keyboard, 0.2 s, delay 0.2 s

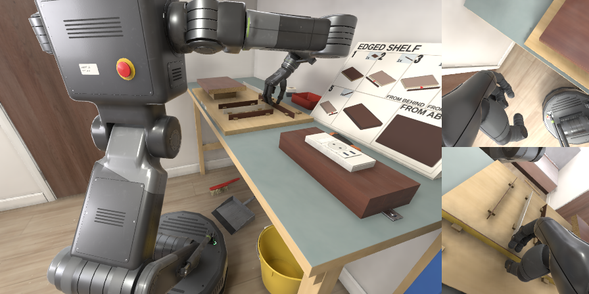R 225 254 842, 0 100 0, -96 0 -29, 20, tips 15 29 124, 23 64 125, 6 65 125, -10 40 66, -21 39 60. L -268 114 1129, -1 77 -64, -1 -64 -77, 18, tips 17 -24 106, 17 -70 108, 7 -43 74, -10 -40 66, -22 -39 60. Base. Camera 1147, -1 49 87, 100 3 0

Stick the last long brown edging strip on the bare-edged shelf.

R> f1
